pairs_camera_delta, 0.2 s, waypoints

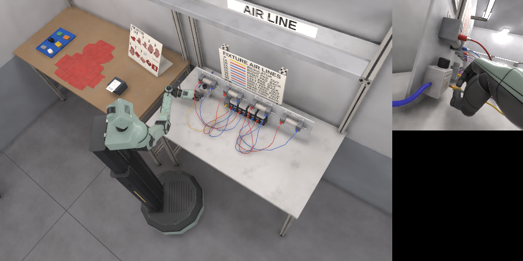R 45 -263 2332, 81 26 52, 53 5 -85, 0, tips 24 41 128, 25 67 131, 8 54 75, -13 52 67. Base. Camera 1925, -15 -49 -86

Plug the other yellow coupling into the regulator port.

position x=+3 y=-3 z=+2 rotation rx=+0.0 ry=-0.7 rz=-0.2 grip=-1 thumb thumb_x=+1 thumb_y=+6 thumb_z=-2 index index_x=+1 index_y=-5 index_z=-3 middle middle_x=+0 middle_y=+0 middle_z=+0 ring ring_x=+0 ring_y=+0 ring_z=+0 | base forward=+0 left=+0 turn_left=+0.0
